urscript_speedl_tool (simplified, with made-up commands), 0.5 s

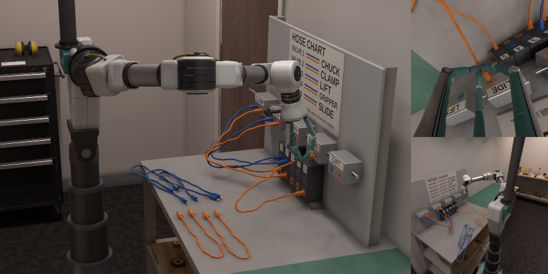R 312 810 2014, 22 97 6, 69 -20 70, 2, tips 0 -6 199, 10 4 197, -5 2 198. Base. Camera 1025, 0 34 94, 100 -1 0

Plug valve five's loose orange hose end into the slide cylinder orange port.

speedl(in_tool([-0.005, 0.020, -0.008, 0.00, 0.00, 0.00]), a=5)
rq_move(255)
set_thumb([0.000, 0.000, 0.000])
set_index([-0.003, -0.002, -0.001])
set_middle([0.000, 0.000, 0.000])
set_base([0.000, 0.000, 0.000])
